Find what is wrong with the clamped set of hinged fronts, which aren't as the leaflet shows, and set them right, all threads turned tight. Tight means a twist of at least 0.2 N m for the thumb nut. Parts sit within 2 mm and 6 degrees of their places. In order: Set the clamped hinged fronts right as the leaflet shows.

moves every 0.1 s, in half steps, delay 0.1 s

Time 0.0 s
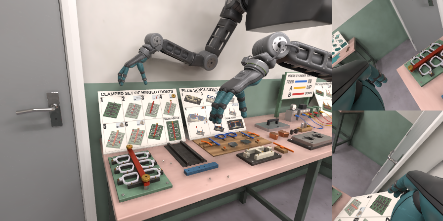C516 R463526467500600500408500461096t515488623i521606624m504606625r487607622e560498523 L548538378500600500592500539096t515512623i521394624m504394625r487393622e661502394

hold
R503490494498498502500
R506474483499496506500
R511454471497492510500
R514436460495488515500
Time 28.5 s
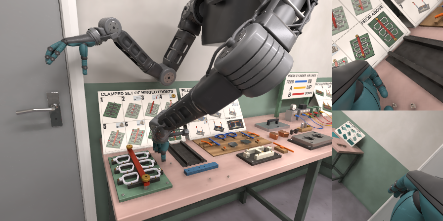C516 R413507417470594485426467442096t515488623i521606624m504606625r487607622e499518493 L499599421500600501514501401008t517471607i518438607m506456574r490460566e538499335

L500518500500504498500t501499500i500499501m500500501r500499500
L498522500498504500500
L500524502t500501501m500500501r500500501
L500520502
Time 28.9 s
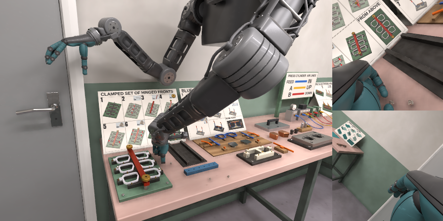C516 R413507417470594485426467442096t515488623i521606624m504606625r487607622e499518493 L499604421500600500512500401007t518469606i518438608m506457575r490459566e538501338

L502514502
hold
hold
hold
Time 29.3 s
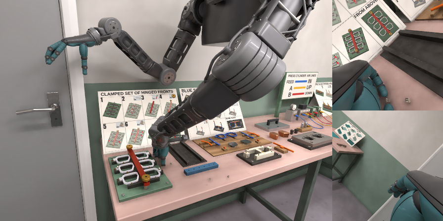C516 R413507417470594485426467442096t515488623i521606624m504606625r487607622e499518493 L499605421500600500512500401007t518468606i518437608m506457575r490459566e539502339

Lt499495500i500505500
L498500502
Lt500496500i501505500
Li501505500
Li500505500
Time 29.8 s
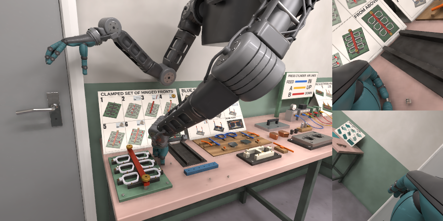C516 R413507417470594485426467442096t515488623i521606624m504606625r487607622e499518493 L499605421500600500512500401000t518464606i519444608m506457574r490459566e538502339

Lt500503500i500505500
Lt500502499i500501499
Lm500500498r500500499
Lt500498499i500501499r500500498
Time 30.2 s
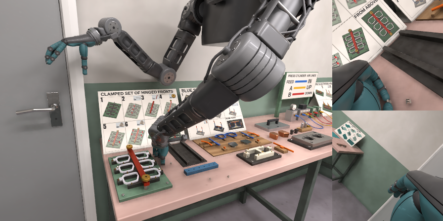C516 R413507417470594485426467442096t515488623i521606624m504606625r487607622e499518493 L499605421500600500512500401000t517466606i519446607m506457573r490459566e538502339

Lt500498500m500500498
L500496500r500500498
L500494500m500500499
L500490500
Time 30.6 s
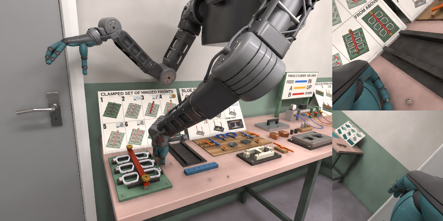C516 R413507417470594485426467442096t515488623i521606624m504606625r487607622e499518493 L499605421500600500512500401000t517465606i519446608m506457572r490459563e538502338

L500486500
L500482500
L500480500
L500486500
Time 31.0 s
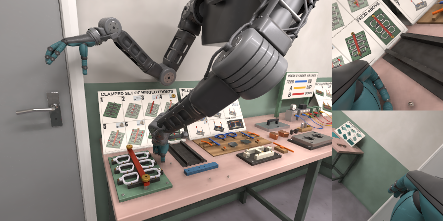C516 R413507417470594485426467442096t515488623i521606624m504606625r487607622e499518493 L499601421500600500512500401000t517465606i519446608m506457572r490459563e538500337

hold
hold
hold
hold
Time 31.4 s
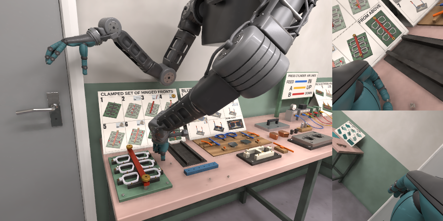C516 R413507417470594485426467442096t515488623i521606624m504606625r487607622e499518493 L499601421500600500512500401000t517465606i519446608m506457572r490459563e538500336

L482474504504486500500e493488489
L461450510506472499500e494484484
L428454519506456501500
L414480527506450501500
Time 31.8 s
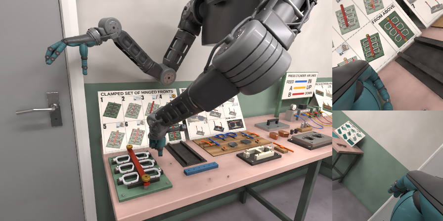C516 R413507417470594485426467442096t515488623i521606624m504606625r487607622e499518493 L491594423500600502529502404000t517465606i519446608m506457572r490459563e537498335

L434508525506462501500
L465520514504480502500
L488518503500492502500
hold
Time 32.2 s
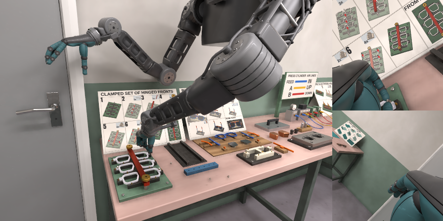C516 R413507417470594485426467442096t515488623i521606624m504606625r487607622e499518493 L482596427499600505546505411000t517465606i519446608m506457572r490459563e538503340

hold
hold
hold
L500504500
L498506500500500502500
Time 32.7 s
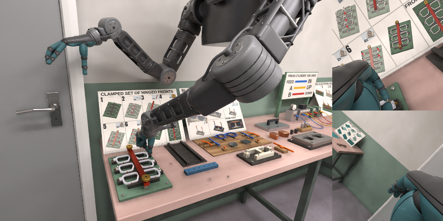C516 R413507417470594485426467442096t515488623i521606624m504606625r487607622e499518493 L482596427498600505546505411000t517465606i519446608m506457572r490459563e539503340

L498506500
L500504498
L500504498
hold
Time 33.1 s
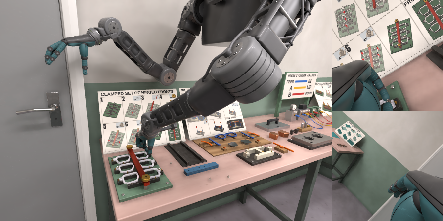C516 R413507417470594485426467442096t515488623i521606624m504606625r487607622e499518493 L482597426497600505546506411000t517465606i519446608m506457572r490459563e539503341

hold
hold
L500500502
L498500504498502502500
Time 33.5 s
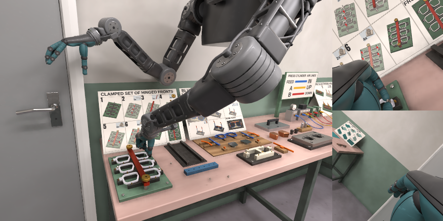C516 R413507417470594485426467442096t515488623i521606624m504606625r487607622e499518493 L482597426497600505546506411000t517465606i519446608m506457572r490459563e539503341

hold
hold
L500502500t500498499
hold
